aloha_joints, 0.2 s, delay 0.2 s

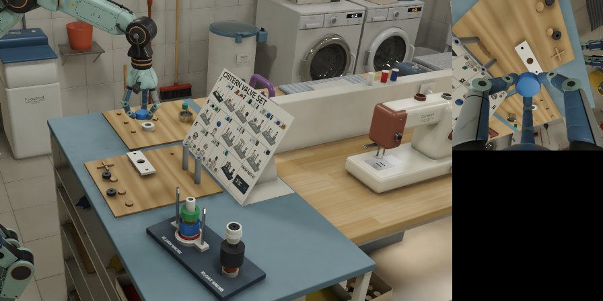R joints 32 35 68 3 72 -158, 508 -315 203, 0 0 -100, -57 82 0, 37, tips 0 -25 146, 23 13 146, -24 14 146. Torso joints 300. Base. Camera 125 -1760 902, 37 80 -48, 92 -39 6
[0.560, 0.617, 1.186, 0.058, 1.250, -2.756, 0.26, 0.000, -0.025, 0.146, 0.023, 0.013, 0.146, -0.024, 0.014, 0.146, 0.300, 0.000, 0.000, 0.000]

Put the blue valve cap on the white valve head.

[0.559, 0.615, 1.189, 0.057, 1.249, -2.754, 0.15, 0.000, -0.010, 0.139, 0.002, 0.003, 0.136, -0.002, 0.003, 0.135, 0.300, 0.005, -0.071, 0.002]
